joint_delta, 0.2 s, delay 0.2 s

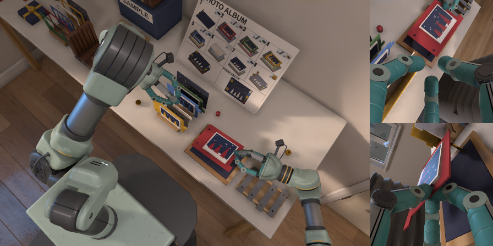R joints 59 50 -75 87 -46 78 -119, 451 -113 883, -23 96 -14, 1 -14 -99, 0, tips 0 -8 145, 5 5 144, -5 4 145. L joints 145 -16 143 127 44 104 140, 408 138 1035, 17 -72 -67, -38 -67 63, 19, tips 0 18 147, 15 -9 147, -15 -9 147. Torso joints 279. Base. Camera 84 -161 1802, 33 26 -91, 65 -76 2

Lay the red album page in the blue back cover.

R494493488482509506467539t500528480i469480468m532480467 L499500500501501499499501t500500500i500500500m500500500 T501 B500500500
